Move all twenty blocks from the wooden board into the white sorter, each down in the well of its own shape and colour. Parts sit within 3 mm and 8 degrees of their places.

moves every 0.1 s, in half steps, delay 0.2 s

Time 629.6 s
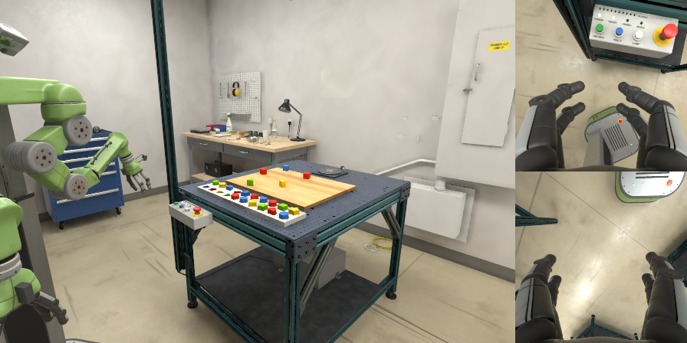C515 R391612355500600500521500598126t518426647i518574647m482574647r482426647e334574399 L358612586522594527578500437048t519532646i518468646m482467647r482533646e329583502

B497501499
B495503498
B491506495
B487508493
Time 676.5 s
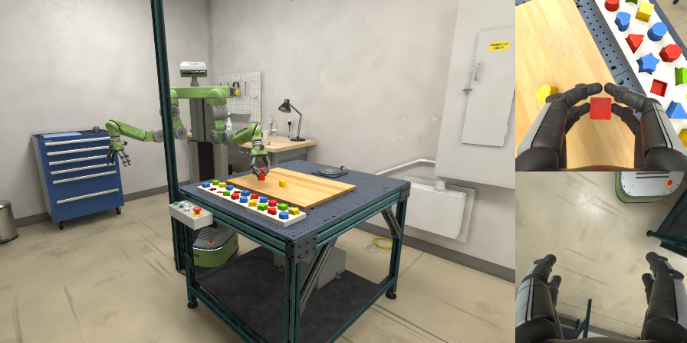C515 R266613726500600500594500465126t518426647i518574647m482574647r482426647e317574778 L498609631511587451402500479002t518511643i518494641m482477646r482522646e452572725

L403528444498526502500
L429524459498520502500
L456514477498512502500
L480506490500506502500
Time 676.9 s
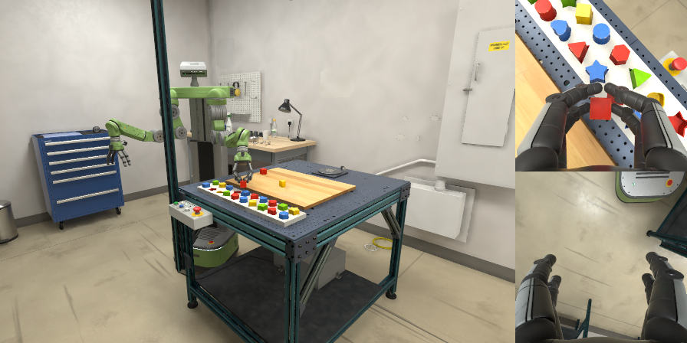C515 R266613726500600500594500465126t518426647i518574647m482574647r482426647e317574778 L475615617500587450400500500001t518511643i518494641m482477646r482522646e447572719

L494502499500502500500
hold
hold
hold
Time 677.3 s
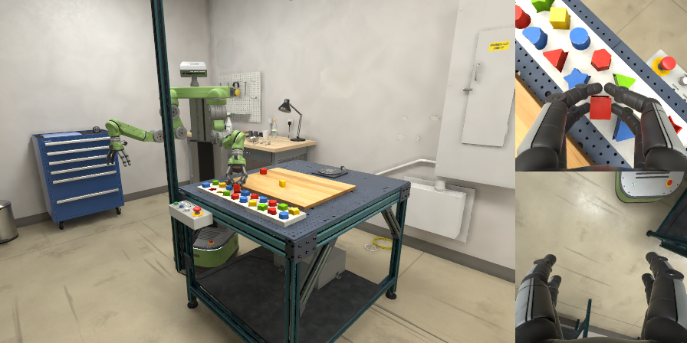C515 R266613726500600500594500465126t518426647i518574647m482574647r482426647e317574778 L471616615498587450400500504001t518511643i518494641m482477646r482522646e446573718

hold
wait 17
L500502500
L500506500
L500508500
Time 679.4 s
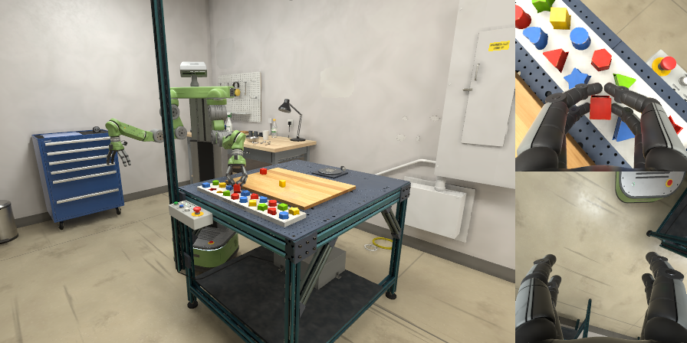C515 R266613726500600500594500465126t518426647i518574647m482574647r482426647e317574778 L471616615498587450400500504001t518511643i518494641m482477646r482522646e446573718

L500510502
L500510502
L500510502t500501500m500515495r500485495
L500510502498500500500t500503501i500496502m500512497r500489497
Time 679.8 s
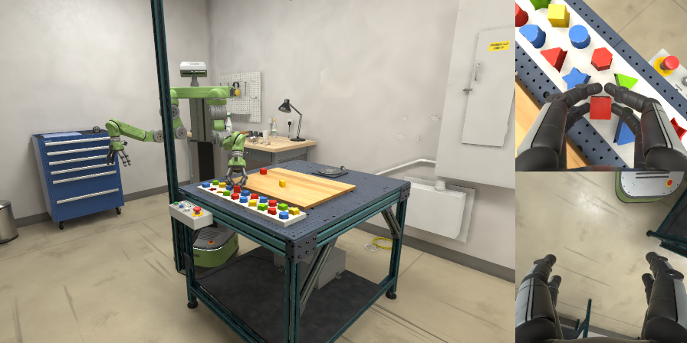C515 R266613726500600500594500465126t518426647i518574647m482574647r482426647e317574778 L471619615498587450400500504001t518511643i518494641m482477646r482522646e446574718

L499512504t500508503i500489504m500505499r500496499
L501510504t500510504i500484505m500500501r500501501
L502506502t500508502
L500502500
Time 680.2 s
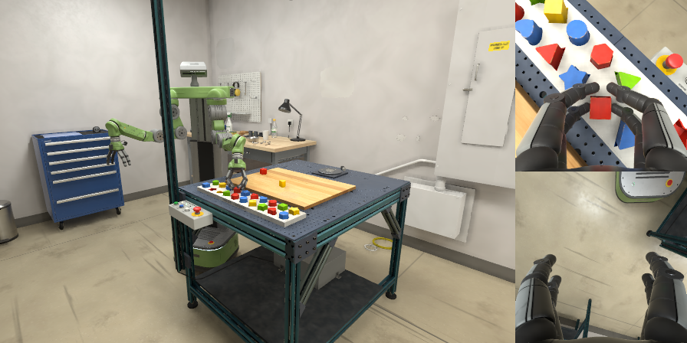C515 R266613726500600500594500465126t518426647i518574647m482574647r482426647e317574778 L471622615498586450400500504014t518517645i518487644m482477646r482523646e446575719

L500500502t500502500
hold
Li500499500m500501499
hold
Lt500503500i500497500m500498499r500501499
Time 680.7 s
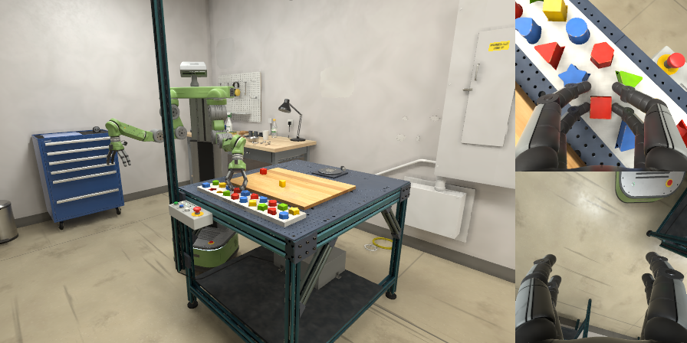C515 R266613726500600500594500465126t518426647i518574647m482574647r482426647e317574778 L472622615498586450400500504030t518523646i518477647m482476647r482524647e446575719

Lt500508500i500492500m500493499r500507499
Lm500492500r500508499
Lm500495500r500506500
Lr500502501
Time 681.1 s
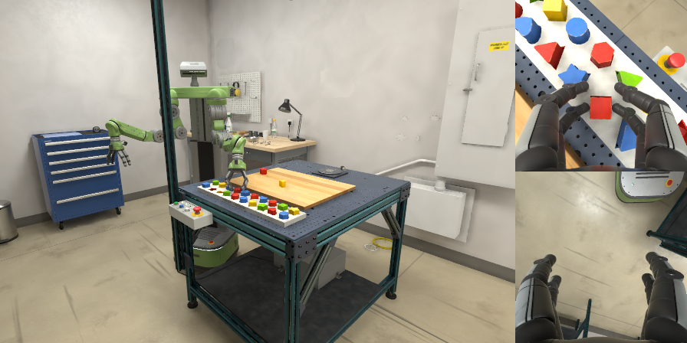C515 R266613726500600500594500465126t518426647i518574647m482574647r482426647e317574778 L472622615498586450400500504040t518528646i518473647m482472646r482527646e446575719

hold
L500496502
L500488502r500499500
L500476502
L501460506
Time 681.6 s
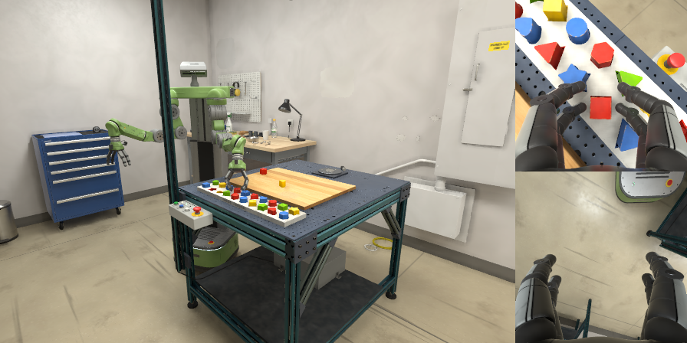C515 R266613726500600500594500465126t518426647i518574647m482574647r482426647e317574778 L472622615498586450400500504046t518531646i518469647m482469646r482531647e446575719

L504450513
L512454533502498500500
L522462555504496501500
L534478586506496501500
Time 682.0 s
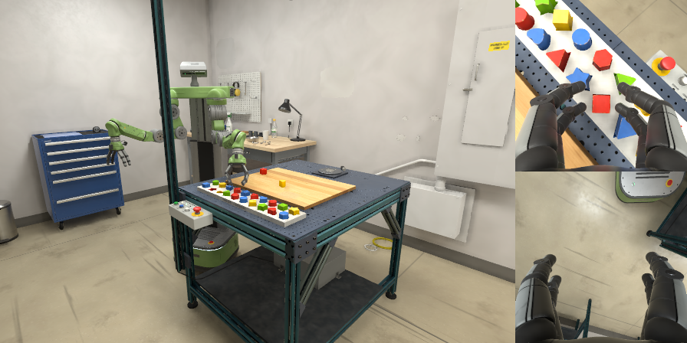C515 R266613726500600500594500465126t518426647i518574647m482574647r482426647e317574778 L472614616498586449400500504046t518531646i518469647m482469646r482531647e446573719

L545492611508494502500
L550500626508494500500
L552500631508494500500
L553500633510494502500
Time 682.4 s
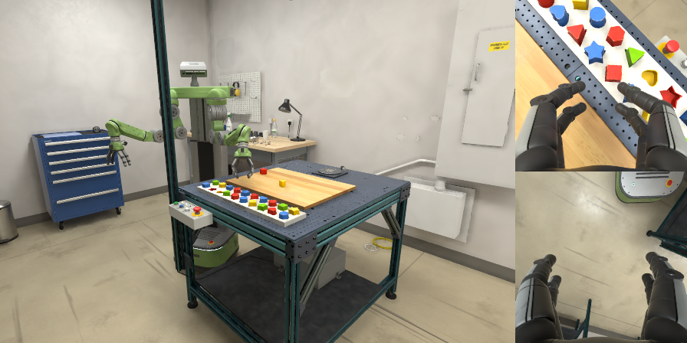C515 R266613726500600500594500465126t518426647i518574647m482574647r482426647e317574778 L480610636500588453400500499046t518531646i518469647m482469646r482531647e446573730

L553502633510494502500
L553502633510494500500
L553502633510494500500
L555502635510494502500
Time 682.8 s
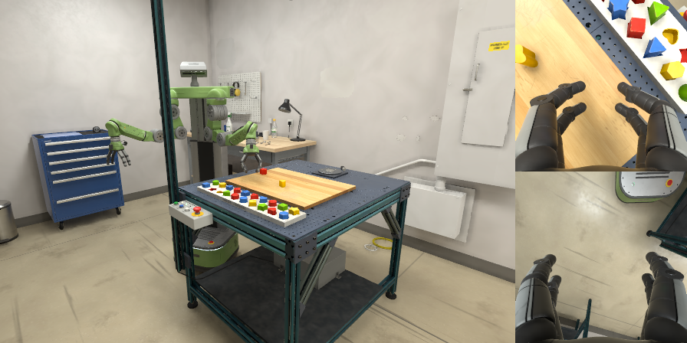C515 R266613726500600500594500465126t518426647i518574647m482574647r482426647e317574778 L491610664502590457400500495046t518531646i518469647m482469646r482531647e444577746

L553502631510492502500
L548502618510494502500
L541504602510496502500
L528508573506496501500
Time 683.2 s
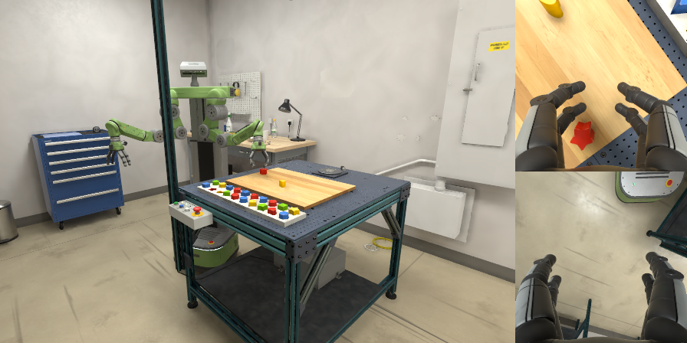C515 R266613726500600500594500465126t518426647i518574647m482574647r482426647e317574778 L504610694504593463401500490046t518531646i518469647m482469646r482531647e442580756

L518508544504498499500
L508506522
Le518538491
hold
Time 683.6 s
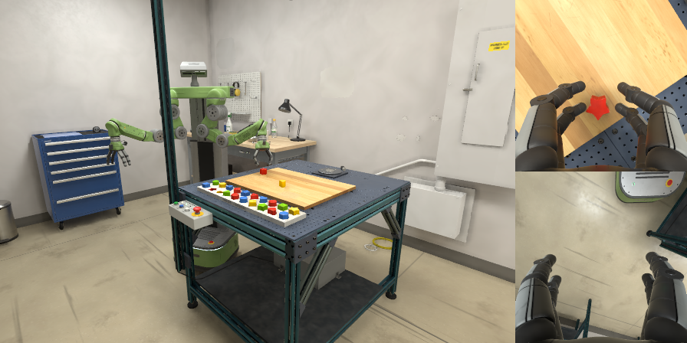C515 R266613726500600500594500465126t518426647i518574647m482574647r482426647e317574778 L508612704504594465401500488046t518531646i518469647m482469646r482531647e441581758

L502500502
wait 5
L500500500
Le518538489
hold
hold
L502510500500498500500
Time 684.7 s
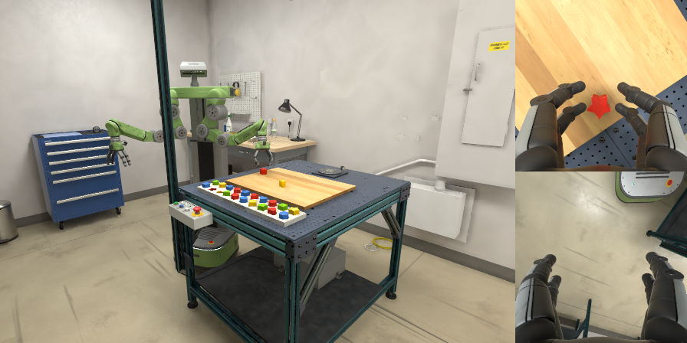C515 R266613726500600500594500465126t518426647i518574647m482574647r482426647e317574778 L508612704504594466401500488046t518531646i518469647m482469646r482531647e442581758

L504522501
L502528500
L502526500
L500520500
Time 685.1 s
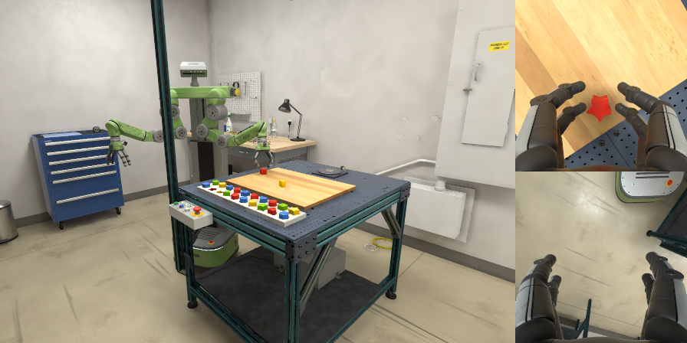C515 R266613726500600500594500465126t518426647i518574647m482574647r482426647e317574778 L509615704504594466401500487046t518531646i518469647m482469646r482531647e442582758

L500512502t500498500i500503500m500502501r500497500
L500506502t500492500i500509500m500508501r500491500
L502502502t500488500i500512500m500511500r500487500
L502500502500500502500t500488500i500512500m500513500r500487500
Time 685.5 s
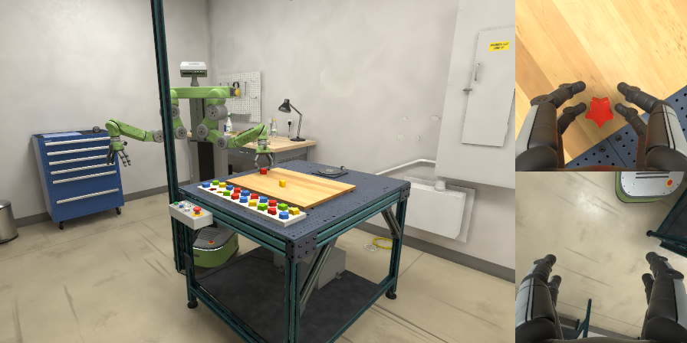C515 R266613726500600500594500465126t518426647i518574647m482574647r482426647e317574778 L509619704504594466401500487040t518528646i518472647m482471647r482528647e441584758

L500500502t500488500i500512500m500513500r500489500
L500500502t500500499i500502499m500504498r500496498e504522499
Lt500499498i500505496m500510495r500490495
Lt500497496i500509494m500516492r500484492
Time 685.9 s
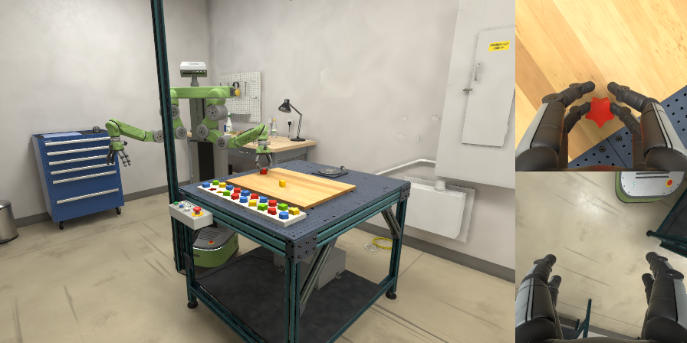C515 R266613726500600500594500465126t518426647i518574647m482574647r482426647e317574778 L509619704504594466401499487014t518515647i518485647m482478648r482520648e441584758

Lt500494497i500510495r500483493
Li500506498r500484494
hold
hold
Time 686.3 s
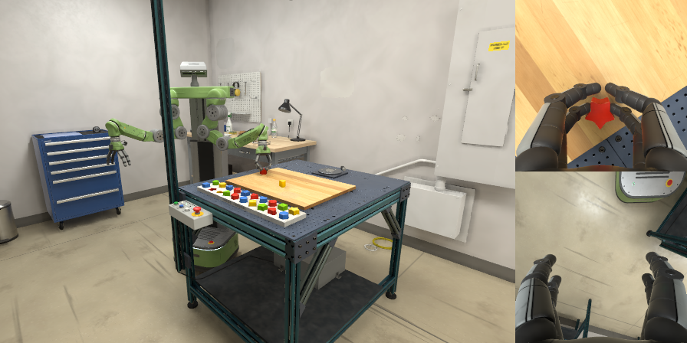C515 R266613726500600500594500465126t518426647i518574647m482574647r482426647e317574778 L509620704504594466401499487003t518512643i518493641m482479646r482520646e441586758

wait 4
L500488502
L500476500
L496462491500498500500
L488454477
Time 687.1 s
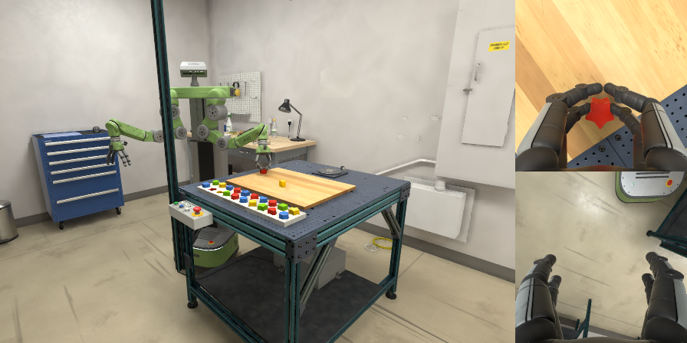C515 R266613726500600500594500465126t518426647i518574647m482574647r482426647e317574778 L509618704504594466401499487001t518511643i518494641m482479646r482520646e442585758

L475458450500496500500
L465468428500494500500
L453482409500492500500
L443492399498490500500
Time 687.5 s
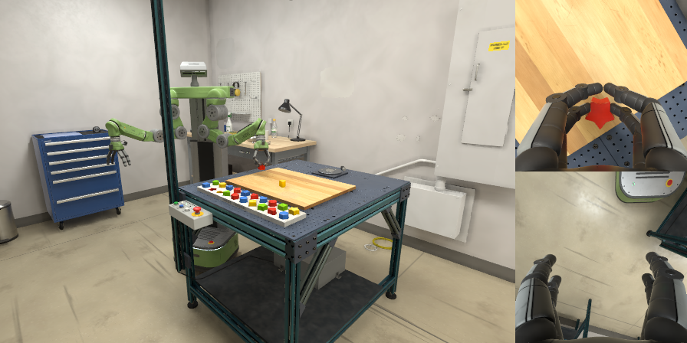C515 R266613726500600500594500465126t518426647i518574647m482574647r482426647e317574778 L505610696505594466401499485001t518511643i518494641m482479646r482520646e442581756

L435496395498490500500
L431498397498490500500
L426498402498490500500
L421498405498490500500
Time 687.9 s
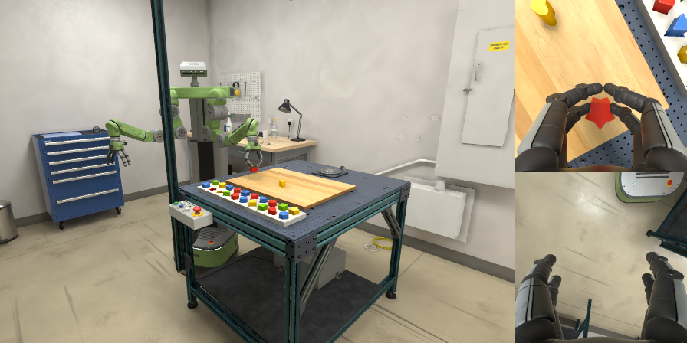C515 R266613726500600500594500465126t518426647i518574647m482574647r482426647e317574778 L491608671508594467403500477001t518511643i518494641m482479646r482520646e442579748

L418498410498490500500
L416498412498490500500
L411498415498490500500
L408500419498490500500
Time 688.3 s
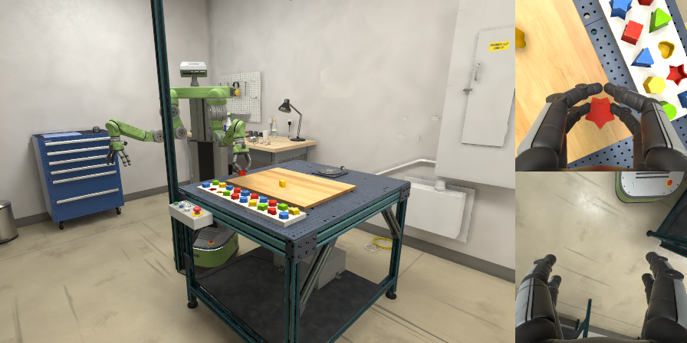C515 R266613726500600500594500465126t518426647i518574647m482574647r482426647e317574778 L475608654510594468405500470001t518511643i518494641m482479646r482520646e441577741

L403502424498490500500m500516495
L402506430498490502500
L409516437498490502500
L420524449498492500500
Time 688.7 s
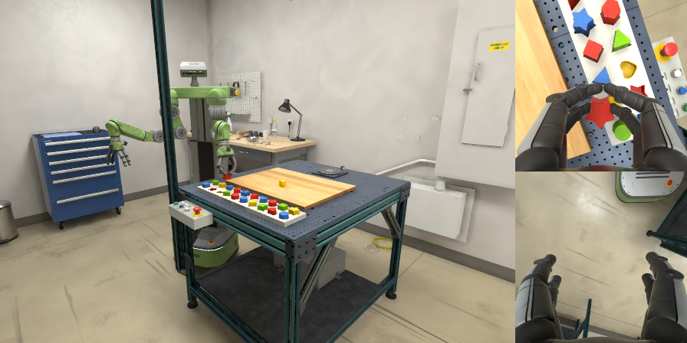C515 R266613726500600500594500465126t518426647i518574647m482574647r482426647e317574778 L455609636513594469407501463001t518511643i518494641m482479646r482520646e436574730

L443528466498496500500
L465528481498498502500
L485522493
L498516500
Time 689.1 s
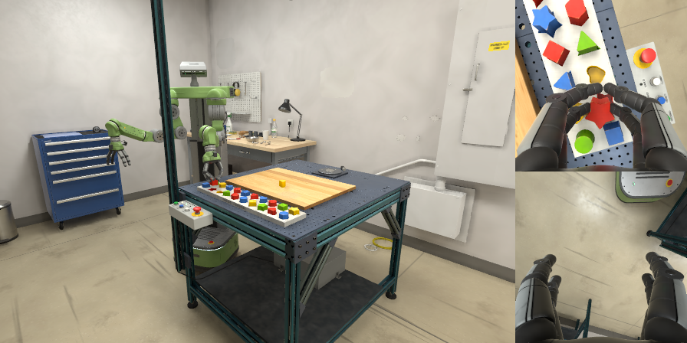C515 R266613726500600500594500465126t518426647i518574647m482574647r482426647e317574778 L440615626515594469409501458001t518511643i518494641m482479646r482519646e430573721

hold
hold
hold
hold
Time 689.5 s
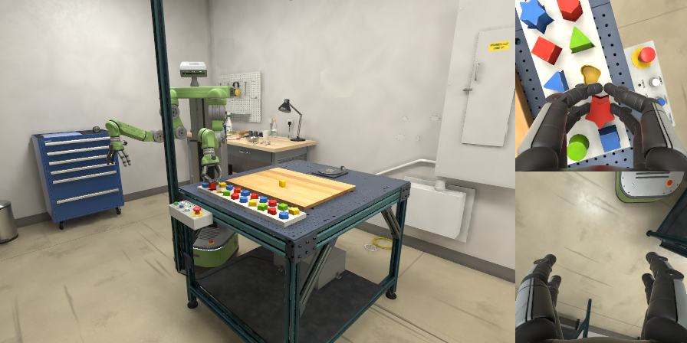C515 R266613726500600500594500465126t518426647i518574647m482574647r482426647e317574778 L439617626515594469409500458001t518511643i518494641m482479646r482519646e430574721

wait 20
L500502502
L500508502500502500500
L502510502
L502508502
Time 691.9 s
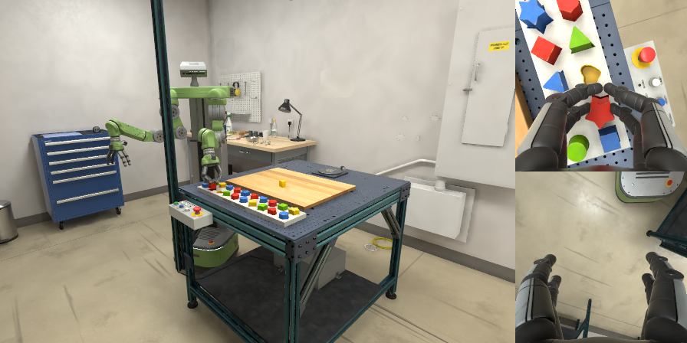C515 R266613726500600500594500465126t518426647i518574647m482574647r482426647e317574778 L439618626514594469409500458001t518511643i518494641m482479646r482519646e430574721

L502508502
L500510502t500501500
L500512502t500503501i500496502m500513496r500488496
L500512502t500506503i500490504m500506499r500495499
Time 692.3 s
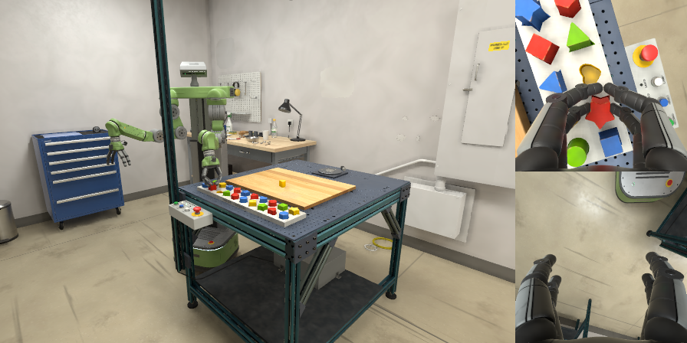C515 R266613726500600500594500465126t518426647i518574647m482574647r482426647e317574778 L439620626514594469409500459001t518511643i518494641m482479646r482519646e430576721

L502510502t500508504i500487505m500502500r500500501
L502508502i500489503m500502500
Li500494502r500499500
Lm500503500
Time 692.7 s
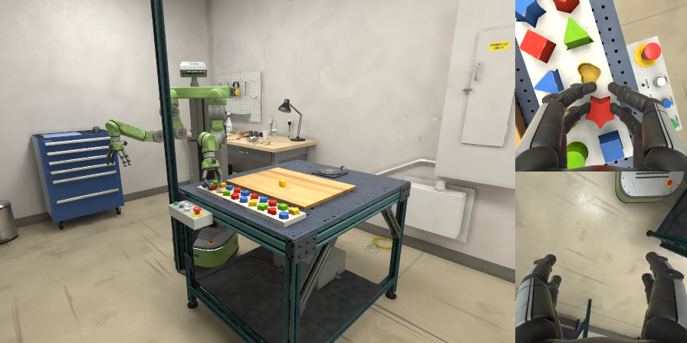C515 R266613726500600500594500465126t518426647i518574647m482574647r482426647e317574778 L439623626514594469409500459018t518518646i518484646m482478647r482521647e430576722

Lr500498499
Lm500504500
Lm500504499r500498498
Lt500503500i500498500m500502499r500500498
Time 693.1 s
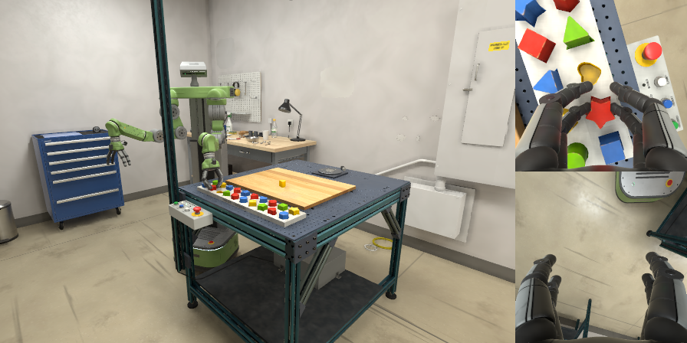C515 R266613726500600500594500465126t518426647i518574647m482574647r482426647e317574778 L439623626514594469409500459024t518520647i518480647m482478647r482522647e430577722

Lt500508500i500492500m500495499r500506499
Lt500510500i500490500m500491499r500509499
Lm500490500
Lm500494500r500504501
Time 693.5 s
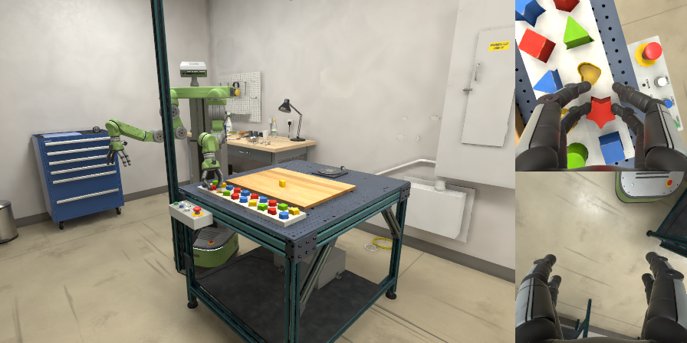C515 R266613726500600500594500465126t518426647i518574647m482574647r482426647e317574778 L439623626514594469409500459037t518527647i518474647m482475646r482527646e430577722

Lm500498500r500501501
hold
L500488502
L502476502
L504460503
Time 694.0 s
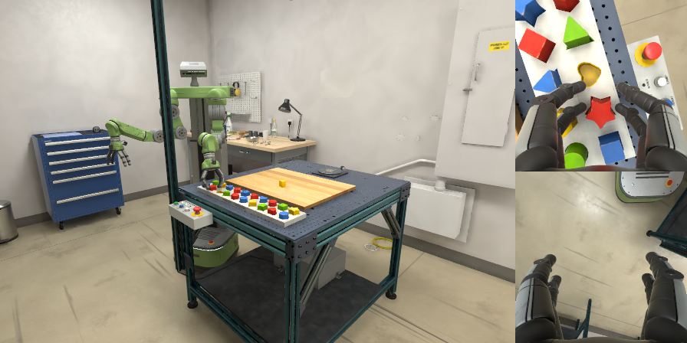C515 R266613726500600500594500465126t518426647i518574647m482574647r482426647e317574778 L439623626514594469409500459045t518530647i518470647m482469646r482531647e430577722

L512452502
L531452506502500502500
L559464512505500503500
L591480516509500504500
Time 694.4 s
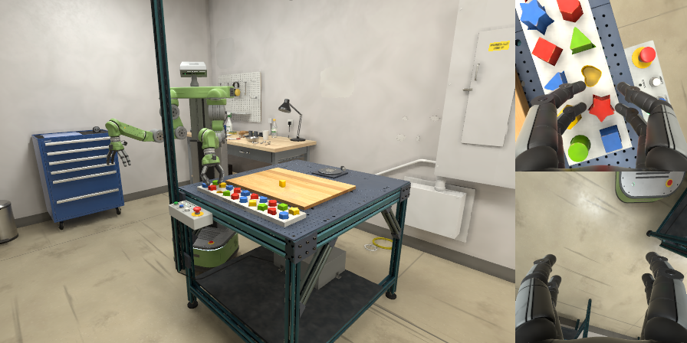C515 R266613726500600500594500465126t518426647i518574647m482574647r482426647e317574778 L440616626514594469409500459045t518530647i518470647m482469646r482531647e430574721

L615492519509500504500
L631500520511500504500
L636502523511500504500
L638500523511500504500
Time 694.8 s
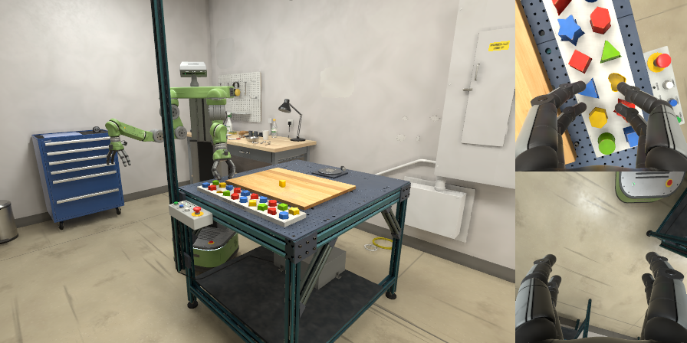C515 R266613726500600500594500465126t518426647i518574647m482574647r482426647e317574778 L458611629512596474409500459045t518530647i518470647m482469646r482531647e438570719

L636500525511500504500
L636500523509500504500
L636500523509500504500
L636498523509500504500
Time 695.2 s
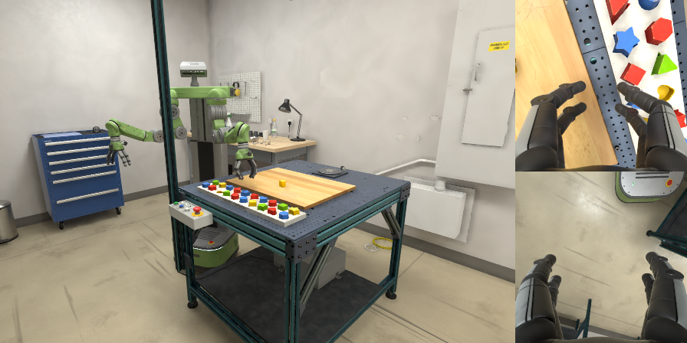C515 R266613726500600500594500465126t518426647i518574647m482574647r482426647e317574778 L487612633508598482409500459045t518530647i518470647m482469646r482531647e452564714

L634498525509500504500
L620498522510500502500
L600498518508500502500
L569500512
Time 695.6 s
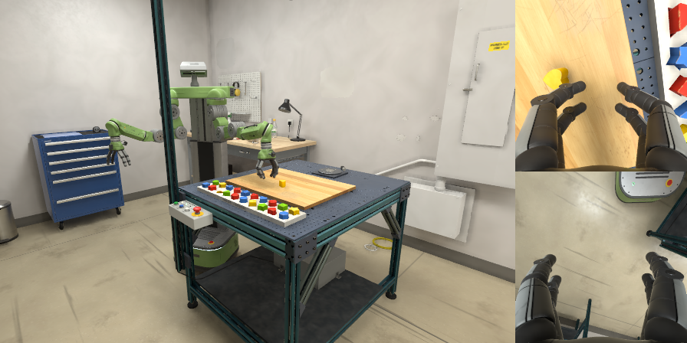C515 R266613726500600500594500465126t518426647i518574647m482574647r482426647e317574778 L516612638503599490409499460045t518530647i518470647m482469646r482531647e470555707

L541502508500500498500
L518502504
hold
L498498502500500498500
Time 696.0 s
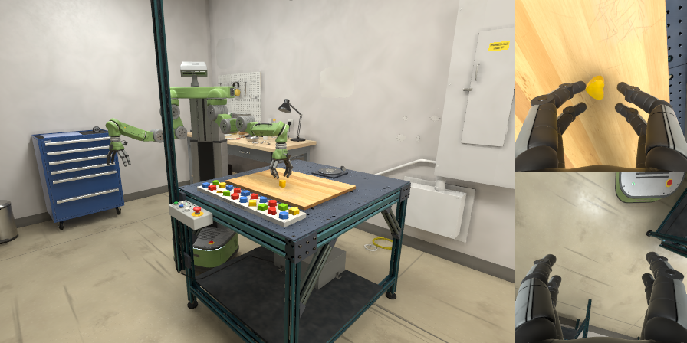C515 R266613726500600500594500465126t518426647i518574647m482574647r482426647e317574778 L532613641501600495408499460045t518530647i518470647m482469646r482531647e481546703

hold
hold
hold
hold
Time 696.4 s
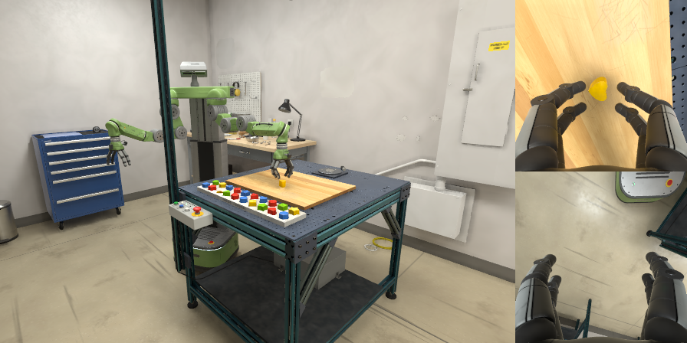C515 R266613726500600500594500465126t518426647i518574647m482574647r482426647e317574778 L533613641502600495408500460045t518530647i518470647m482469646r482531647e482546703

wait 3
L498496502
hold
hold
L497498504
L497500504
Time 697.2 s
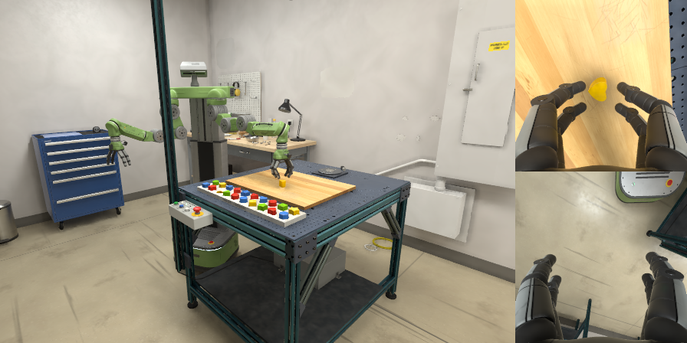C515 R266613726500600500594500465126t518426647i518574647m482574647r482426647e317574778 L533613641502600495408500460045t518530647i518470647m482469646r482531647e482546703

L497512505
L499524506500502500500
L499528504
L500524502
L498518502
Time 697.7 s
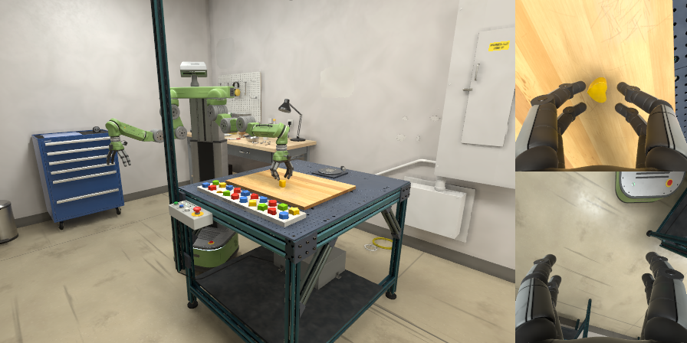C515 R266613726500600500594500465126t518426647i518574647m482574647r482426647e317574778 L533617641502600495408500460045t518530647i518470647m482469646r482531647e482548703

L497510504t500497500i500503500m500502500r500497500
L497506504t500491500i500509500m500508500r500492500
Lt500488500i500513500m500512500r500488500e495540503
Lt500489500i500511500m500512500r500488500e495538503
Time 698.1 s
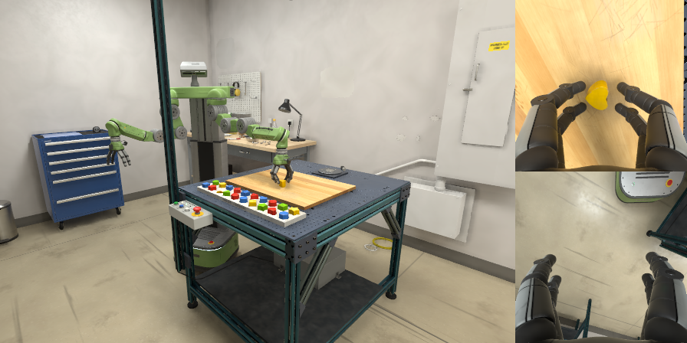C515 R266613726500600500594500465126t518426647i518574647m482574647r482426647e317574778 L533621641502600495408500461042t518529647i518471647m482470646r482529647e482550703

Lt500494500i500506500m500505500r500495500e495532503
Lt500499500m500502500e495528503
Lt500496498i500507497m500505498r500495498e495528503
Lt500495498i500508497m500507498r500493498e495528503
